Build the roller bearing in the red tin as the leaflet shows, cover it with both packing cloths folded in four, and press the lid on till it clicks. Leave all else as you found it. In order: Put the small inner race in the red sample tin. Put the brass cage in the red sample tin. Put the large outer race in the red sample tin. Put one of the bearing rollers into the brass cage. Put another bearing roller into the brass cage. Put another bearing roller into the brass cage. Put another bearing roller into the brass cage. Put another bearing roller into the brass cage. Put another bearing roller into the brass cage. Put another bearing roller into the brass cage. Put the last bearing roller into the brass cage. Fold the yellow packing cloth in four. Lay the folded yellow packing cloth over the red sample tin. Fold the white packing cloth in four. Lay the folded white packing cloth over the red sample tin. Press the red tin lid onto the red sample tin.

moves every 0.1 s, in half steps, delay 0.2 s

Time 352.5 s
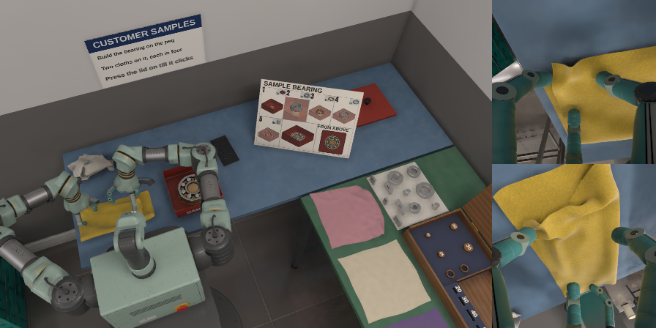C558 R385879443485595473455469416099t500442647i550529646m450529647e465824457 L342888434500600499582500558060t500538647i533481647m468481647e303806381

R504512501
R503510499
R503506499
R501506498
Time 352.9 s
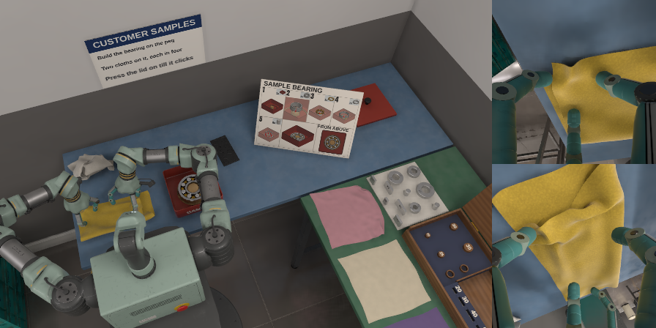C558 R386881443485595473455469416099t500442647i550529646m450529647e465825457 L342888434500600499582500558060t500538647i533481647m467481647e303806381

R503506499
R503506499
R503506499 Lm500499500
R503504499 Lt500500501
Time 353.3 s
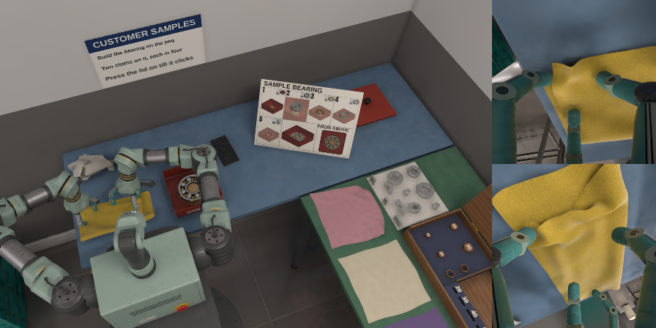C558 R386883443485595473455469416099t500442647i550529646m450529647e465826457 L342888434500600499582500558060t500538647i533481647m467481647e303806381

R503504499
R503498499
L501502498
hold
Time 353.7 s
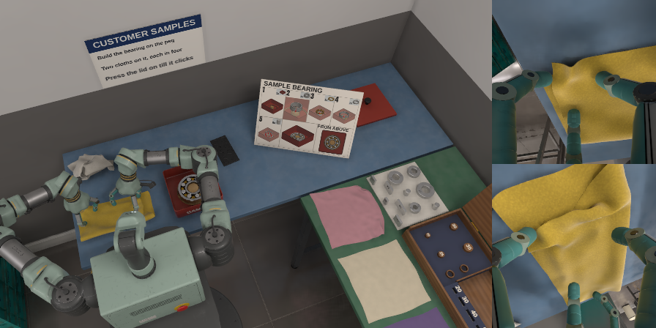C558 R386883443485595473455470416099t500443647i550529646m450529647e465827457 L342888434500600500582500558060t500538647i533481647m468481647e303806381

Rt500499499
Lt500500499
R501498498
Rt500499500
Lm500500501
R501498496
R501500496
hold
R503502499t500500501
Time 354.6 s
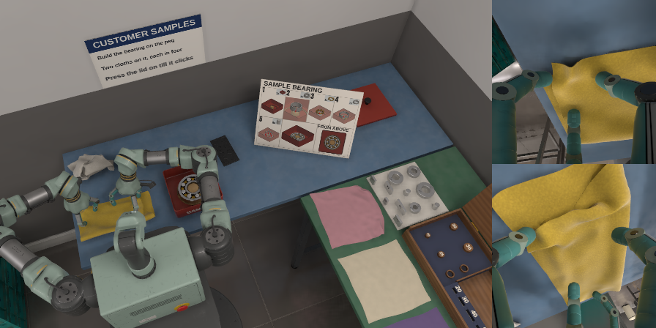C558 R386883443485595473455469416100t500442646i550529646m450529647e465827457 L342888434500600499582500558060t500538646i533481647m467481647e303806381

R504502500 Lt500500501
R508502503
R509502503
R512502507
R514502509
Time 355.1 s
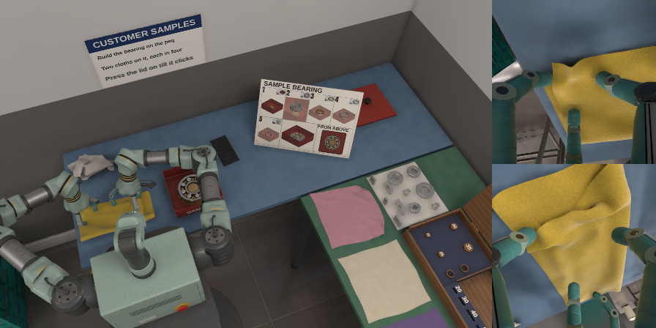C558 R386883443485595474455470416099t500443647i550529646m450529647e465827457 L342888434500600499582500558060t500538647i533481647m468481647e303806381

R515502510
R515504510t500497500
R515504510t500496500
R515504510t500495499 Lt500500499m500499500
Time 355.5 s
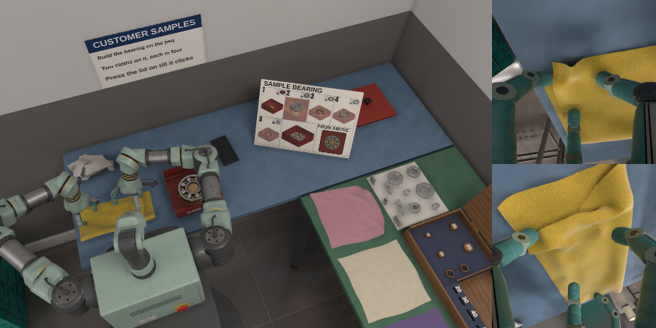C558 R388884445485595473456470416097t500445647i550529646m450529647e467826457 L342888434500600499582500558060t500538647i533481647m468481647e303806381

R517504511t500494499
R517504511t500493500
R517504511t500493500 L501500498t500499500
R515504510t500492500 Lm499499500
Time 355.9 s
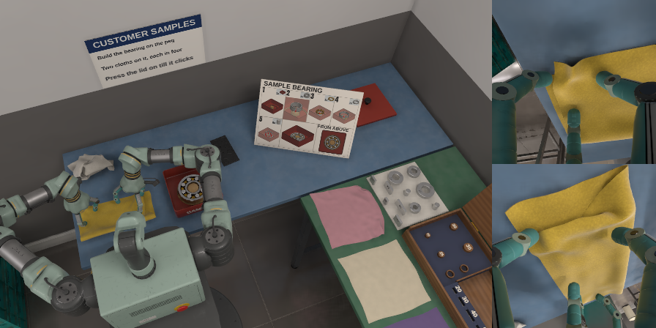C558 R390884446485595473456470416097t500445646i550529646m450529647e469826458 L342888434500600499582500558060t500538646i533481647m468481647e303806381

R515506510
R515506510t500491500 L501502498
R514504507t500490500 Lt500498500
R512504507
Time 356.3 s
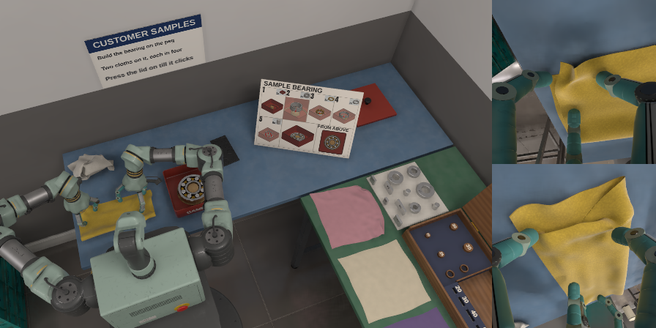C558 R391884448485595474456470415097t500445646i550529646m450529647e471826458 L342888434500600500582500558060t500538646i533481647m468482646e303806381

Rt500489500
Lm499498501
Rt500489499
Rt500489499
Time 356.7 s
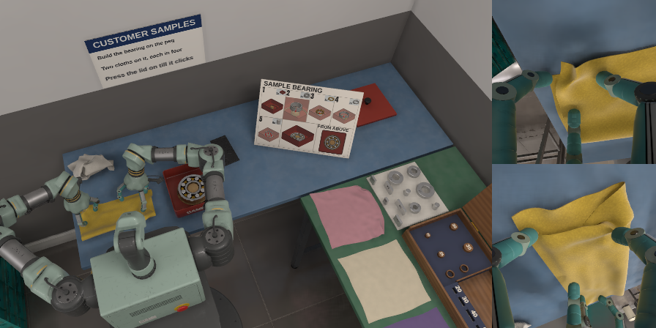C558 R392884449485595474456470415098t500443647i550529646m450529647e471826458 L342888434500600500582500557060t500538647i533481646m468482646e303806381

Rt500489499 Lt500497500
Rt500489499
hold
R503498499500500500500 Lm498498501
R504498500498502499500
R504494500
R503484499t500498500
R500472496t500501500
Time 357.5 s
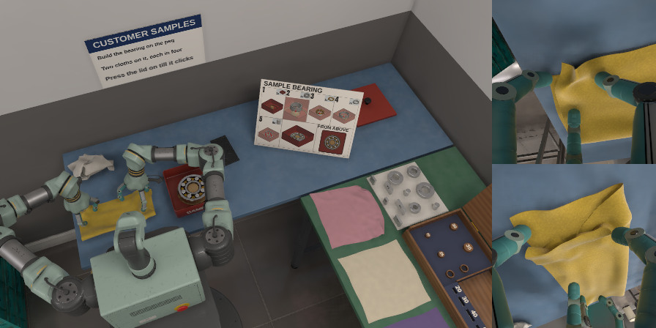C558 R393884449485595474455470416104t500436646i550529646m450529647e471826458 L342888434500600500582500558059t500537647i533481646m467481647e303806381

R496460494t500505501
R494456493t500507501 L501500496
R494458493 Lt500501500
R496464494
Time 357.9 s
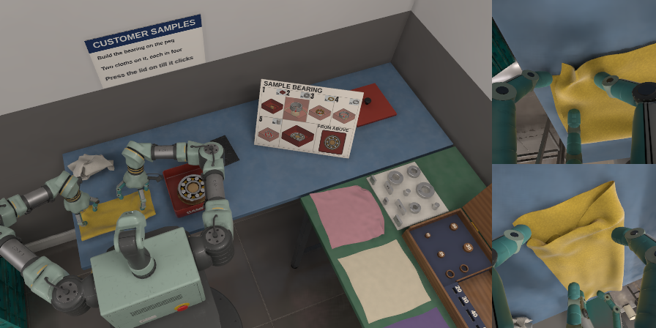C558 R392879448485595473455469416102t500439647i550529646m450529647e471823459 L342888434500600500582500558058t500536647i533481646m467481647e303806381

R498474495 L501502498
R500482496 Lt500501500m498498501
hold
Lt500502500
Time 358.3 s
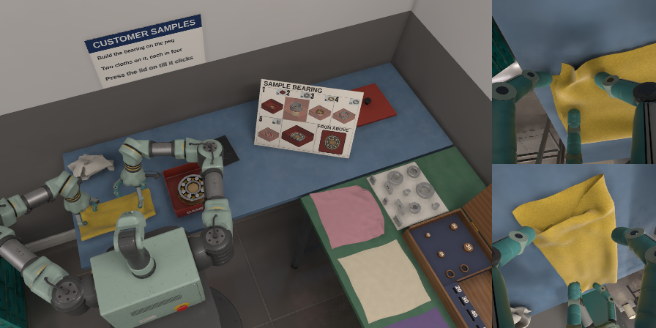C558 R391874448485595473455469416100t500441647i550529646m450529647e470820459 L342888434500600500582500558059t500536646i533481646m467481647e303806381

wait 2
R506496496i498499500m502499500 L501494496500504500500t500502500
R512492492503502499500t500505500i492495500m507496500 L501484496500508500500t500501500i499501500m501499500
R519490488503504497500t500500499i498499500m501499500 L501474496500512500500i499500500m500499500
R523486485505504498500t500507500i490495500m509495500 L501464498502516501500m501500500
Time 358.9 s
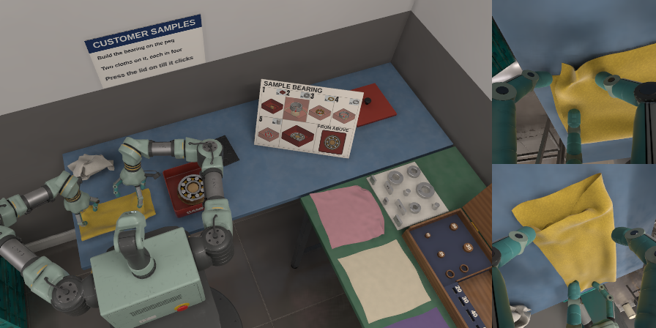C558 R391873447485595473455469416098t500441647i549528646m451528647e471820459 L342888434500600499582500557060t500538646i533481646m467481647e303805381

R526486482506504496500t500501500i501501500m500500499 L503460499502518501500t500496500i495503499m506504499
R528486481506506496500t500503500i495497500m505498500 L503462499500520500500t500498500i499501500m501501500
R529486479507506494500t500509499i489493498m512493498 L504468500500522500500t500496499i495503499m505504498
R528486476508506495500t500504500i499499500m502499500 L506478500500526500500t500500501i501499500m499500500
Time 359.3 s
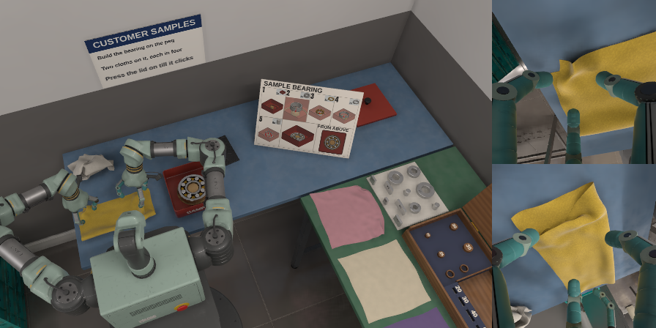C558 R395872445487596476453473416086t500446647i543525647m456525646e474818459 L342883434500600500587500549055t500536646i530482646m470482647e302801380

R528486472509506493500t500501500i501500500m501500500 L514484503500528500500
R527486467509508493500t500503500i503502501m498501501 L523490506500528500500t500500501i502499501
R528486464509508493500 L536492513500528500500
R528486464509508493500i497499500m502498500 L546492519500530500500i500501500
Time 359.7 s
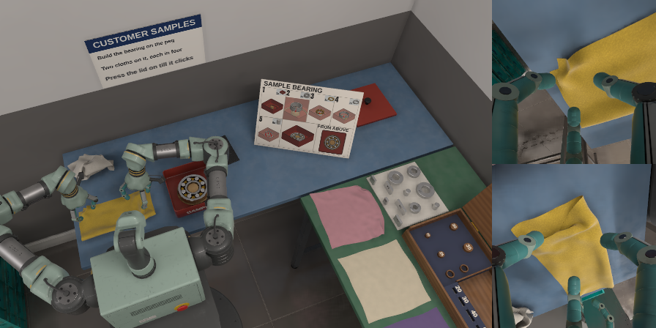C558 R399870442489597481449478417077t500451647i539522646m461523646e476816460 L343879434500600500593500538053t500535647i530483646m471483646e303799380

R528488465509508493500m503498500 L553492524500530500500
R525490467509508493500t500507499i490494498m510494498 L559494526500530500500t500498499m501500500
R524490469509508493500t500505500i497498500m503498500 L559496524500530500500t500499499i499500500
R521492472509508493500t500505500i497498500m503498500 L558496522500528500500i500499500m500501500
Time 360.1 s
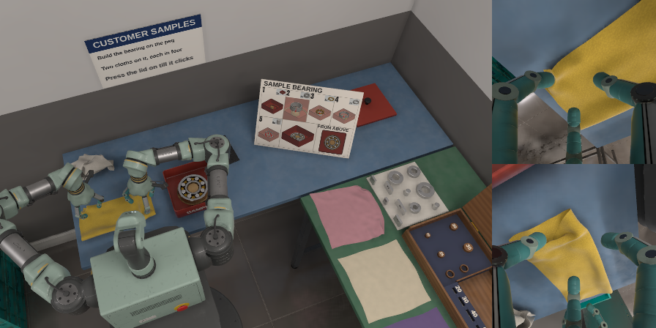C558 R403868437492599486444484419073t500455646i538522646m462522647e477814460 L349878437500600500598500521054t500535647i530483646m470482646e307798385

R517494477509508493500t500500501 L553496519500528500500t500496499i496502499m504503499
R515496482509506493500t500505500i493496499m508496499 L549498518500526500500t500501500i500500501m500501500
R514496486507506494500t500503500i498499500m502499500 L541502515500524500500t500498500i496502499m504502499
R512496490507506494500t500504499i496498499m504498499 L536508511502522501500t500502501i501500501m499499501
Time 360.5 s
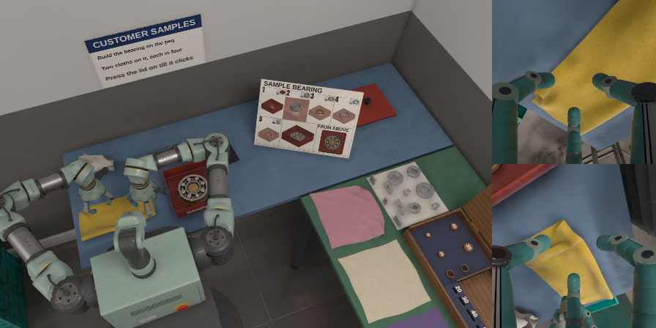C558 R407867432496600492440491421061t500460646i533519646m467519646e476812460 L359878441500600499600500505051t500533646i529483646m471483646e313798393

R510498491506506496500t500510498i489494497m511494497 L529512509502520501500
R507498492506504496500t500501500i499499500m501500500 L525516507500518500500
R507498494505502498500t500505499i494497499m506497499 L519516505500514500500
Rt500498501i505503502m494503502 L516514504500512500500
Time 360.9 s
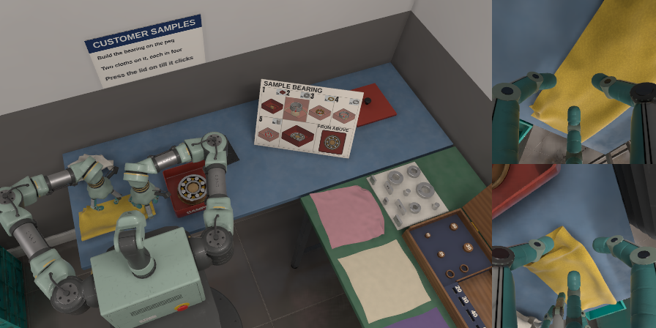C558 R409867431499600496437496423048t500466646i527516645m473515645e474810460 L365879444499600500600501491050t500533647i529484647m472484647e317798397

R503498499503502499500t500499501i504502502 L510508502
L506504500
hold
hold
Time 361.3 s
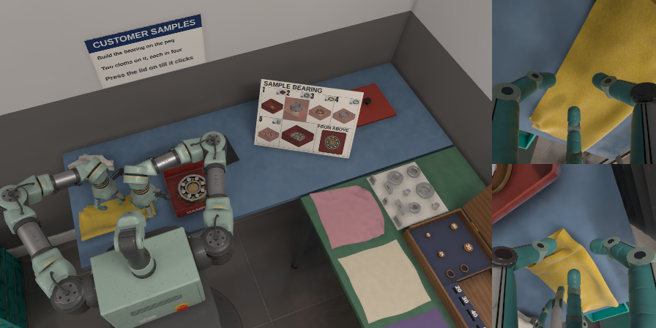C558 R410867430500600499436499423049t500467646i528516646m472516646e473810460 L368882445499600500599501484051t500534647i529484647m471483647e320800400

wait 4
R500496496
hold
hold
R501498498
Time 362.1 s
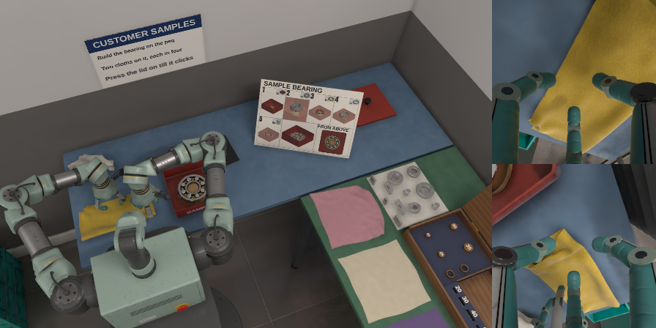C558 R410867430500600499435499424051t500467646i529517647m471517646e473810460 L368883445499600500599501484051t500534647i529484647m471483647e320800400

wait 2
L501500498
L503504499
L505512498
L508518496
L508518496
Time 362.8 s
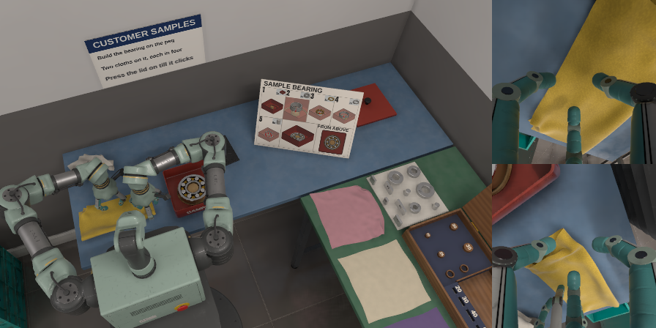C558 R410867430500600499435499424051t500467646i529517647m471517646e473810460 L368883445499600500599501484051t500534647i529484647m471483647e320801400

L507512498
hold
hold
hold
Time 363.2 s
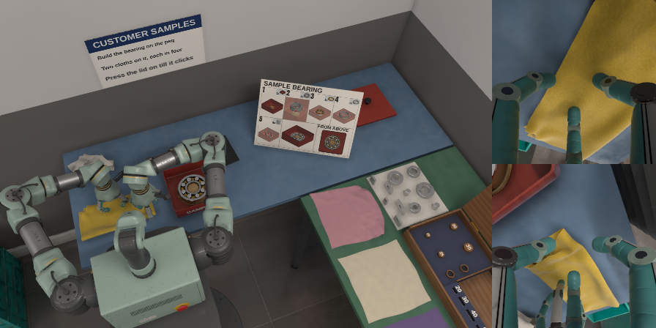C558 R410867430500600499435499424051t500467646i529517647m471517646e473810460 L369886445499600500599501484051t500534647i529484647m471483647e321803401

L501498498
hold
hold
L499498497
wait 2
L501500498
L501504498
L501506498
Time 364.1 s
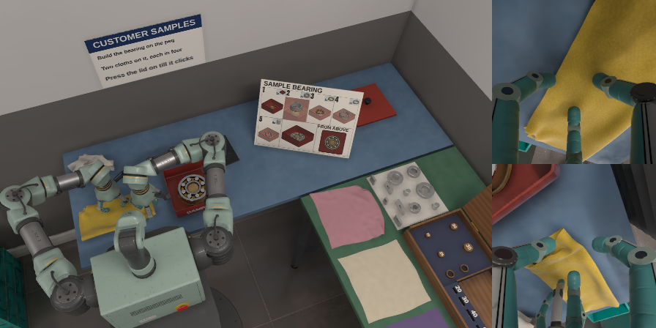C558 R410867430500600499435499424051t500467646i529517647m471517646e473810460 L369886445499600500599501484051t500534647i529484647m471483647e321803401

L501508498
L503508499
L503508499
L501508498
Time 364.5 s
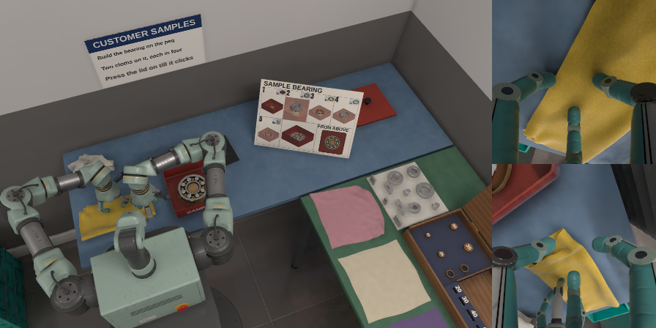C558 R410867430500600499435499424051t500467646i529517647m471517646e473810460 L369888445499600500599501484051t500534647i529484647m471483647e321804401

L501508498
hold
L501506498
hold
hold
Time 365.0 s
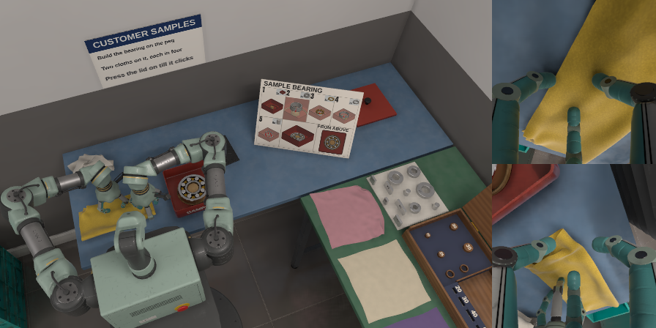C558 R410867430500600499435499424051t500467646i529517647m471517646e473810460 L369888445499600499599501484051t500533646i529484647m471483646e321804401

Lt500497499i495502498m504502499
L501504498t500491497i487507495m512507496
Lt500485495i480511492m519511493
Lt500485495i482510492m518511492
Lt500487496i485508493m515509493
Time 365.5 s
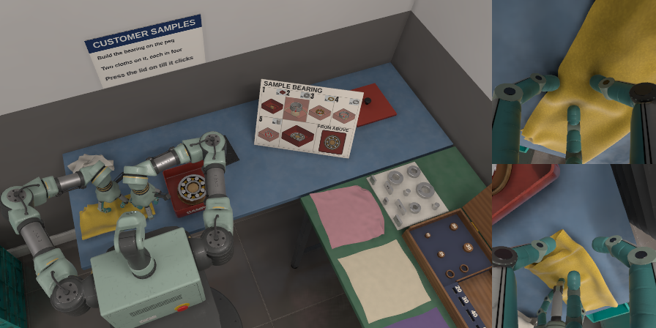C558 R410867430500600499435499424051t500467646i529517647m471517646e473810460 L369889445499600499599500484037t500528644i521488644m478487644e321804401

L501500498t500494500i495503499m506503499
L501502498t500500502i501499503m499499503
L501506498t500503503i504498504m497497504
L501506498t500503503i504498504m496497504
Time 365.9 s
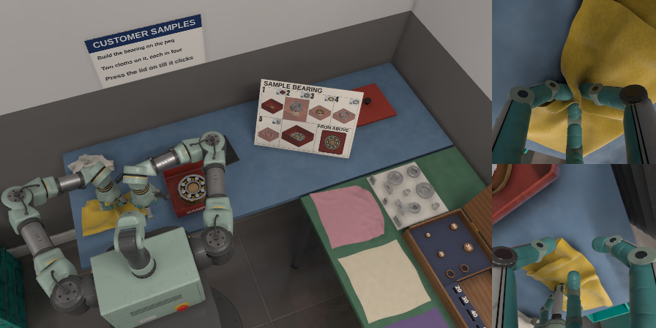C558 R410867430500600499435499424051t500467646i529517647m471517646e473810460 L369889445499600500599501484008t500514642i509495640m490495640e321805401

Lt500504503
Li503498503m496498503
L499506497500500500500t500505503m496498503
Li503498502m495497503
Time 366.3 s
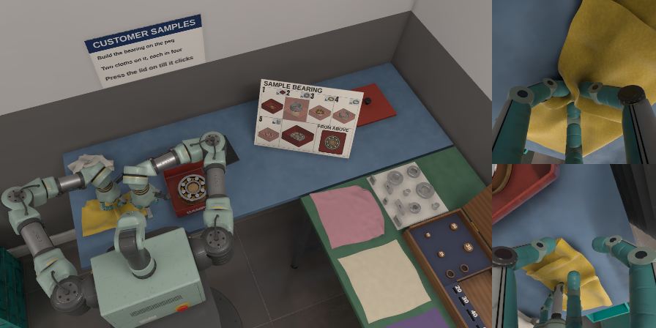C558 R410867430500600499435499424051t500467646i529517647m471517646e473810460 L369889445500600500599500484013t500515643i513493644m488493643e321805401

Lt500507503i506497502m493496503
L501506496t500510503i508495502m491494503
Lt500511503i509495502m490494503
L501504496t500511503i508495502m490494503
Lt500510503i507496502m491495503
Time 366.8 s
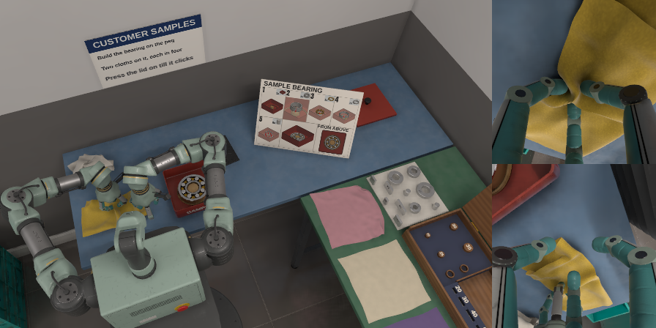C558 R410867430500600499435499424051t500467646i529517647m471517646e473810460 L369889445500600500599500484023t500520644i518490645m484491644e321804401

Lt500502502i499501500m499500501
Lt500494499i490506497m508505498
Lt500487495i481511491m517510492
Lt500485493i479512488m520511489
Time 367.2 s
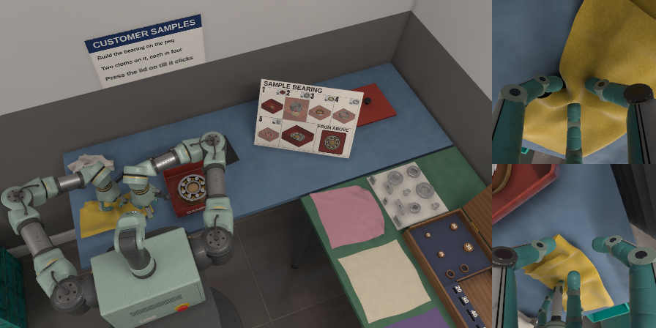C558 R410867430500600499435499424051t500467646i529517647m471517646e473810460 L369888445500600500599500484030t500523645i520488646m481489645e321804401

L499502497t500488495i484509491m516509491
L501500498t500493498i490505495m510505495
L501502498t500495499i492504497m508503497
Lt500497500i494503498m506502498
Lt500499501i497501500m503501500
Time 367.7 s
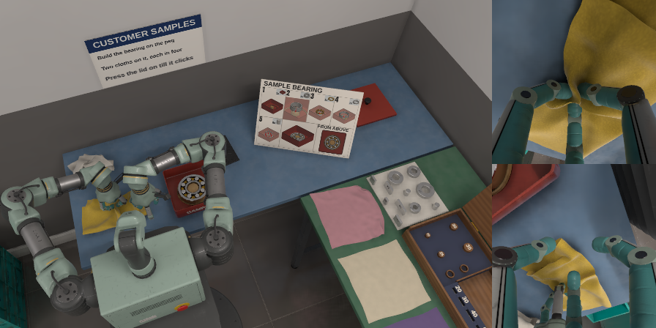C558 R410867430500600499435499424051t500467646i529517647m471517646e473810460 L369889445500600500599500483005t500513642i508496641m491496641e321805401

Lt500501502i500500501m501499501
L499506497t500498500i495502498m505502499
Li495502498
L499506497t500493498i489506494m511506495
Lt500489495i484509490m516508490
Lt500488494i483509489m516509489
L499506497t500488494i483510489m517509489
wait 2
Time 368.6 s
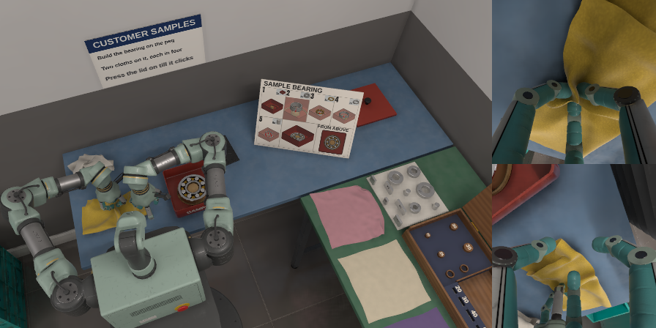C558 R410867430500600499435499424051t500467646i529517647m471517646e473810460 L369889445500600500599500483004t500511643i508496643m491496643e321805401

Lt500488494
L499504497
hold
Li483510488
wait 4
R494500498 L499502497496500499500
R488502498 L499502497494500498500
R479504494 L498498499489500496500m517509489
R473506492 L500496500487500495500
R467506490 L500494500484500496500
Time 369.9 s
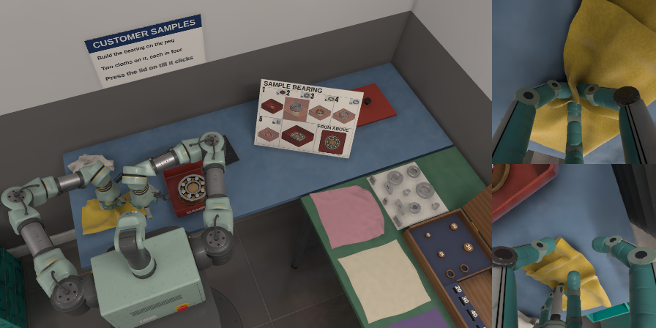C558 R409867430500600499435499424051t500467646i529517647m471517646e472810460 L369889445501600498599499483004t500511643i508496643m491496643e321805401

R465508491 L501492498482500496500t500487493
R461508490 L501492498481500493500
R459510489 L501492498479500492500
R455510490 L500494500479500492500
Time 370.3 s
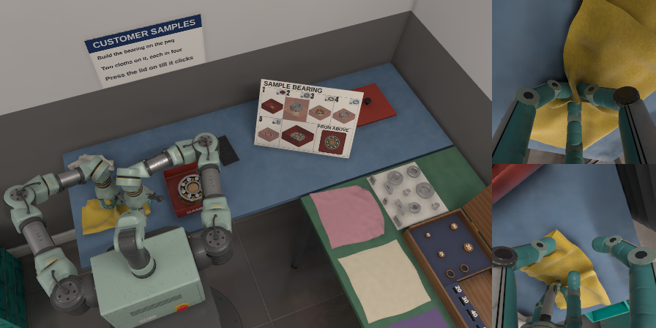C558 R403869429500600499435499424051t500467646i529517647m471517646e467811459 L369888445503599489599495484004t500511643i508496643m491496643e322805402

R453512489 L500494500481500493500
R451512488 L500496500481500493500
R451512488 L503498499481500493500
R451512488 L503498499479500492500
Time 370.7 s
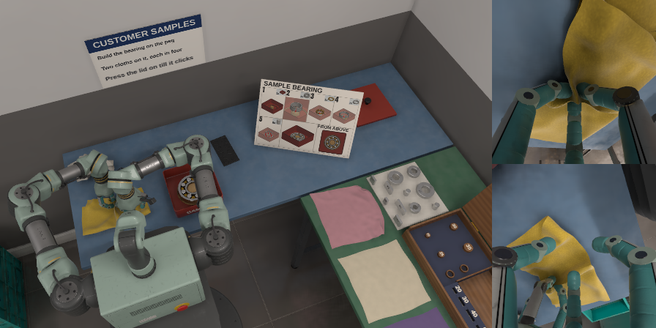C558 R395871428501600499435499424051t500467646i529517647m471517646e460812458 L369888445508597477598488485004t500511643i508496643m491496643e325806404

R453512489 L502498501481500493500
R455512490 L502498501481500493500
R459514491 L500498500483500494500m518509488
R463516491 L501498498485500494500
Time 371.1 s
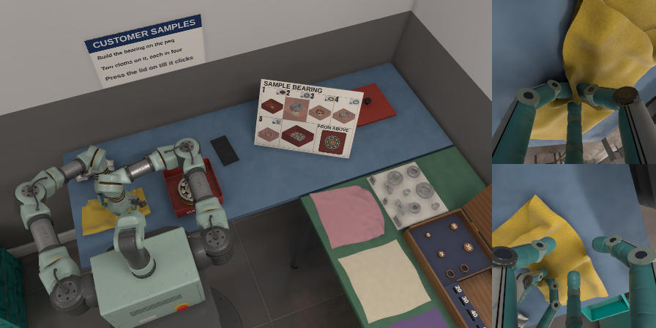C558 R386874426500600499435499424051t500467646i529517647m471517646e450814455 L369888445513593465597482487004t500511643i508496643m491496643e330808407

R467518492 L501498498489500496500
R471518491
R475518493
R481516495
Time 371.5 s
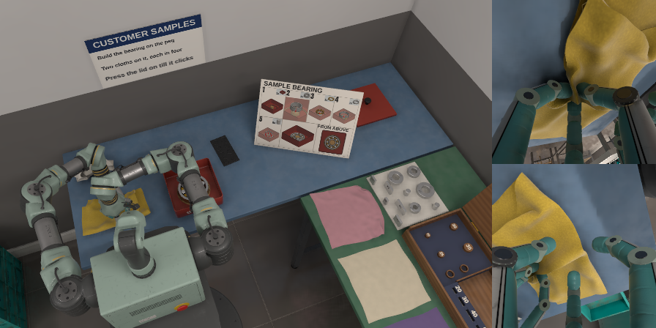C558 R380877425501600499435499424051t500467646i529517647m471517646e445816453 L369888445515590459597478488004t500511643i508496643m491496643e332809409

R485514494
R492510497
hold
hold
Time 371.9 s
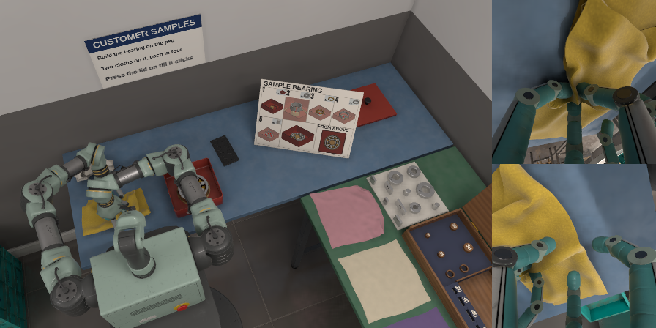C558 R377880424500600499435499424051t500467646i529517647m471517646e441818451 L369888445515590458597478488004t500511643i508496643m491496643e333809409

hold
R501500498
R501504498
R500512500
R502518501
R501522503
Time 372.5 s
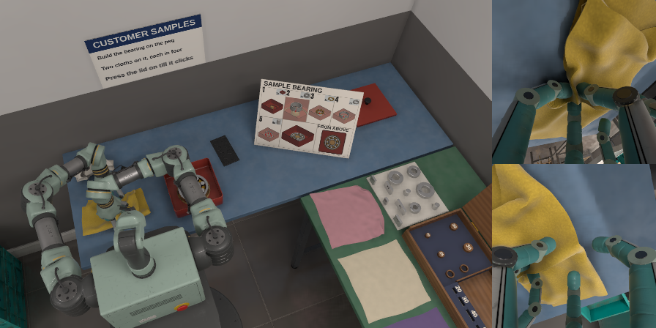C558 R376881424500600499435499424051t500467646i529517647m471517646e441819451 L369888445515590458597478488004t500511643i508496643m491496643e333809409

R501524503
R501520503
R502514501
hold
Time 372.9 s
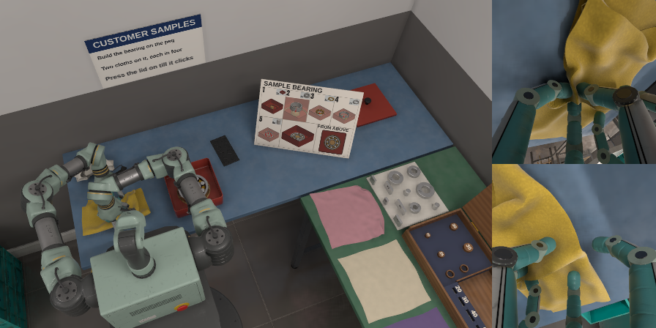C558 R376885424500600499435499424051t500467646i529517647m471517646e441822450 L369888445515590458597478488004t500511643i508496643m491496643e332809409

hold
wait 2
R501500498
R501504498
R501508498
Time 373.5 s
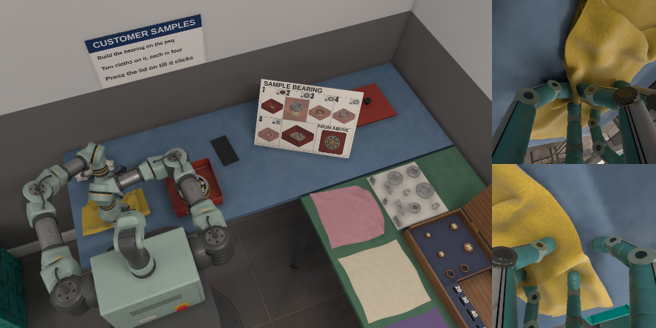C558 R376886425500600499435499424051t500467646i529517647m471517646e441822450 L369888445515590458597478488004t500511643i508496643m491496643e332809409

R503508499
R503508499
R503508499
R503508499
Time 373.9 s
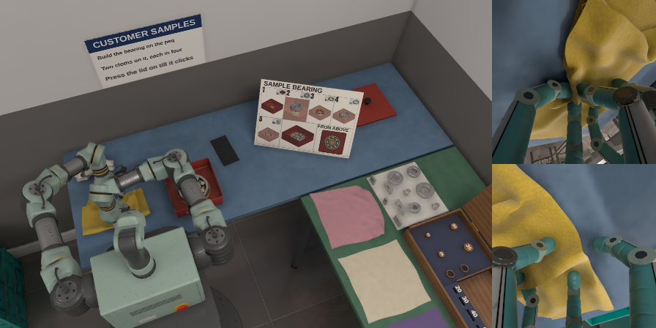C558 R376888425500600499435499424051t500467646i529517647m471517646e441823450 L369888445515590458597478488004t500511643i508496643m491496643e332809409

R503508497
hold
Rm500500501
hold
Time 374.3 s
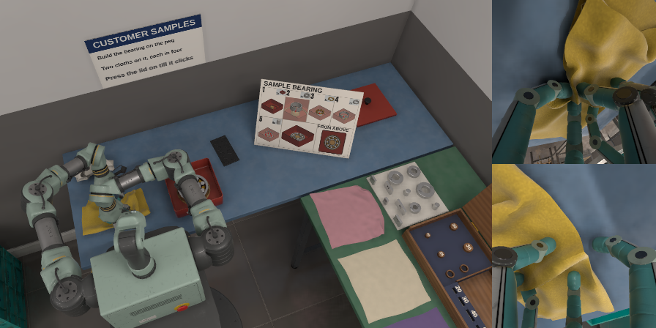C558 R376888425500600499435500424050t500467646i529517647m471517646e441824450 L369887445515590459597478488004t500511643i508496643m491496643e333809409

Rt500499501
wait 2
R503506499t500503500i496498499m504498500
Rt500510497i486492495m513493496
Rt500517494i478488491m521488491
R503504497t500515495i482489492m518490492
Rt500511497i488493495m512493495
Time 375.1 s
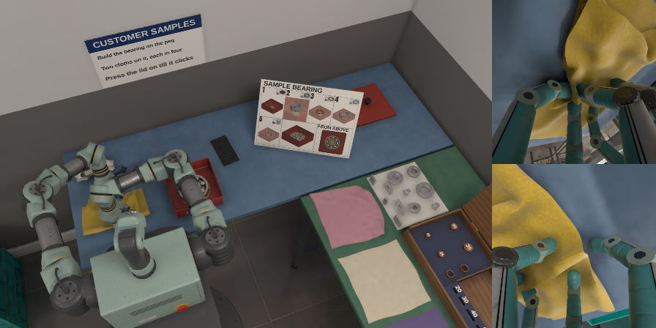C558 R376889425500600500435500424035t500473645i521512644m478512644e441824450 L369888445515590458597478488004t500511643i508496643m491496643e333809409

R501498496t500503501i498499501m502499501
R501500498t500499502i503502504m497502504
R501504498t500497503i505503504m496503504
R503506499i505503504m496503504
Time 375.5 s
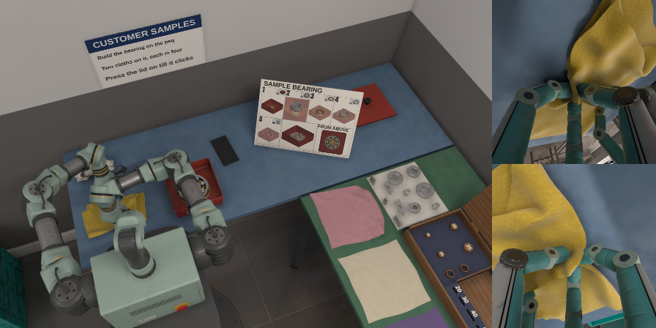C558 R376889425500600499435499424007t500485641i508504639m491505639e441824450 L369888445515590458597478488004t500511643i508496643m491496643e332809409

Rt500497503m497502503
Rt500496503i503502502m496502502
R501506498m496502503
Rt500495503i502501502m495503503
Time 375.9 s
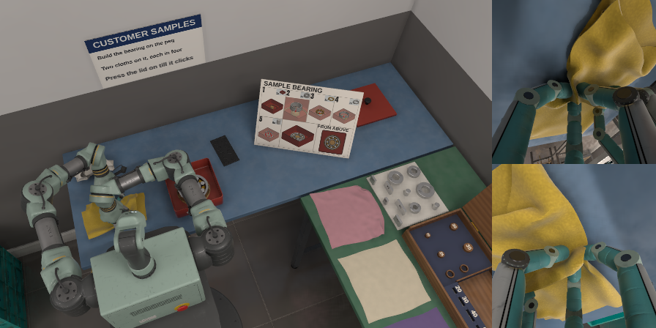C558 R376889425500600499435499424013t500485643i514508644m488507643e441824450 L369887445515590458597478488004t500511643i508496643m491496643e333809409

R503504499t500493503i504503502m493504503
Rt500491503i507504502m491505503
Rt500490503i508505502m491506503
Rt500490503i507504501m491506503
R503506499t500490503i506504501m491505503
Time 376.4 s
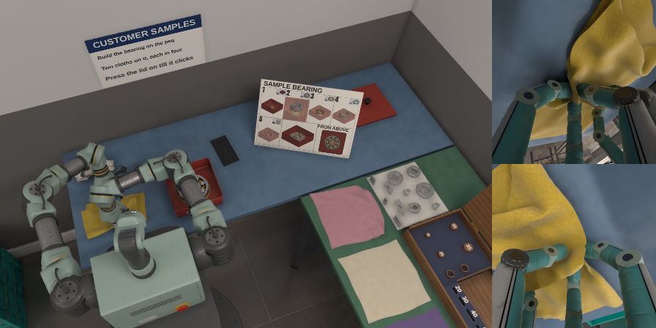C558 R376889424500600499435499424024t500481644i518511646m484509645e441824450 L369888445515590458597478488004t500511643i508496643m491496643e333809409

R503506499t500491503i505503501m491505503
R503504499t500491503i504502501m492505503
Rt500499501i497498499m501500500
Rt500508498i486492495m511494496
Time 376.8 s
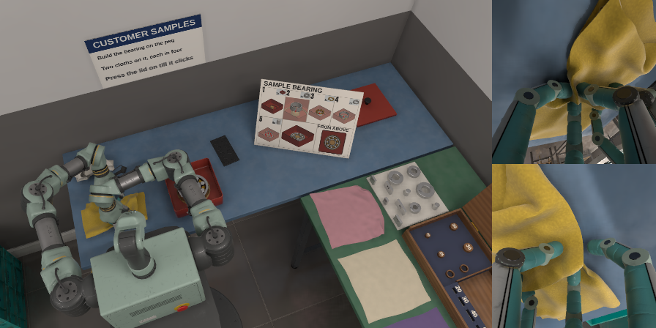C558 R376888424500600499435499424034t500476646i524514647m479512646e441824450 L369888445515590458597478488004t500511643i508496643m491496643e333809409

Rt500516494i478487489m520488490
Rt500517492i478487488m521488488
Rt500513494i485491491m516491491
R503500499t500508498i491496497m510495496
